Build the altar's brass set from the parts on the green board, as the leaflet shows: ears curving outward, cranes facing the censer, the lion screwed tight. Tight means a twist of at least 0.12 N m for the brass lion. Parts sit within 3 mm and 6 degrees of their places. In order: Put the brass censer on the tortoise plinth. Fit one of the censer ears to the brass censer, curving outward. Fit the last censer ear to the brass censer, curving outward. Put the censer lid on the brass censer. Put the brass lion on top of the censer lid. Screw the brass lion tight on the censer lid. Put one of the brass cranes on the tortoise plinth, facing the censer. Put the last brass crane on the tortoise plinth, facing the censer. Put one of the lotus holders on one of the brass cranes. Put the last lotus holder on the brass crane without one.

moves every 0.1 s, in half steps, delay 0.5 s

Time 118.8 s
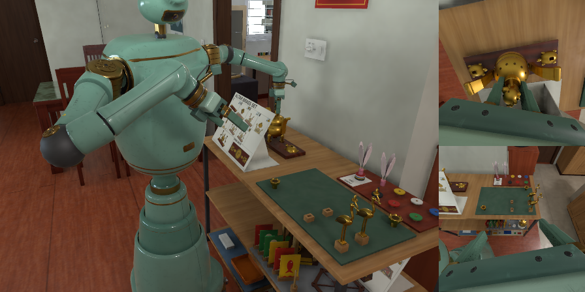C524 R506572460567570526552481417110e413563410 L573627658501600500494500400047e503551659

L498500500500418500500
L500498500500398500500
L500498500500390498500e506482499
L500500500499388498500
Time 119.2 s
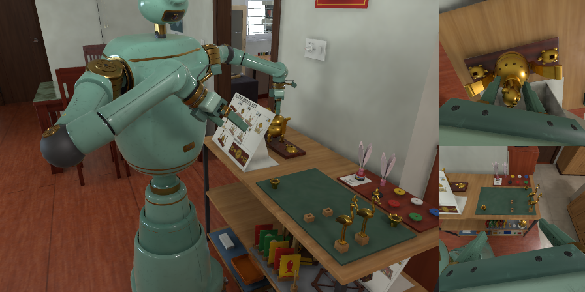C524 R506572460567570526552480417110e413563410 L573627658501600500502500400047e503551659

L500498500498388500500e504486499
L500498502500388500500
L500500500500388500500
L498500500498388500500e509486498
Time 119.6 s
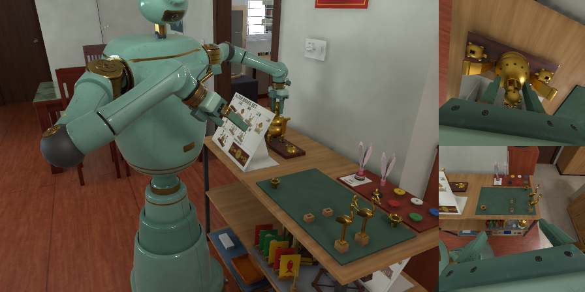C524 R506572460567570526552480417110e413563410 L573627658501600500558500419047e504548659

L500498500498388500500
L500498502500388500500
L500498500500390500500e509482496
L500498498498390500500
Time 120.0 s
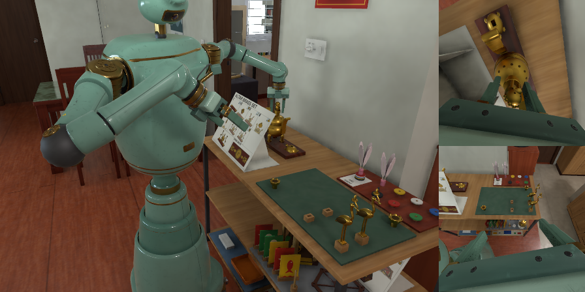C524 R506572460567570526552480417110e413563410 L573627658501600501600499490047e506544658

L500498500498388500500e507490498
L500500500500388500500
L500500500500388500500
L498498500498388500500
